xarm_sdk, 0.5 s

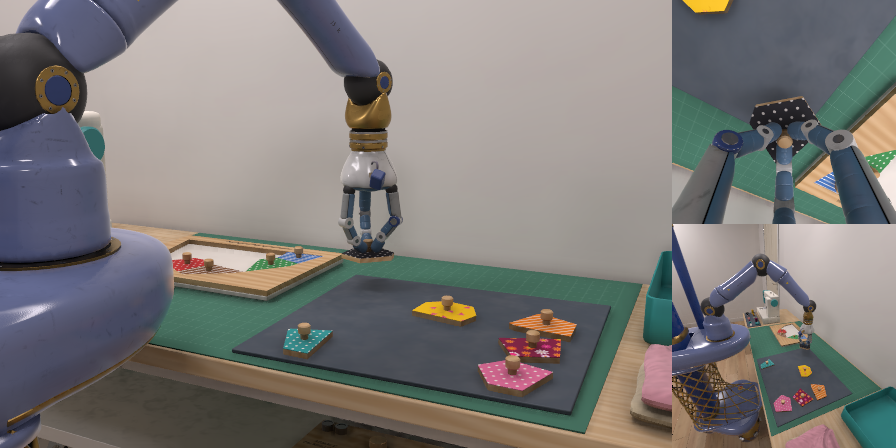R 570 -147 76, 1 -1 -100, -5 100 -1, 10, tips 0 -12 146, 11 6 146, -13 8 146. Base. Camera -479 -627 346, 87 45 -20, 46 -89 -1
arm.set_servo_cartesian([569.8, -146.6, 76.1, -179.6, 0.3, -177.0])
arm.set_gripper_position(61)
arm.move_thumb(0.0, -11.6, 146.3)
arm.move_index(11.4, 6.5, 145.7)
arm.move_middle(-12.6, 7.6, 146.1)
base.move(0.0, 0.0, 0.0)

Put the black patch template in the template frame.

arm.set_servo_cartesian([567.9, -115.1, 82.7, -180.0, 0.1, -197.6])
arm.set_gripper_position(0)
arm.move_thumb(0.0, 3.3, 138.3)
arm.move_index(-7.0, -3.5, 134.3)
arm.move_middle(6.9, -4.8, 133.7)
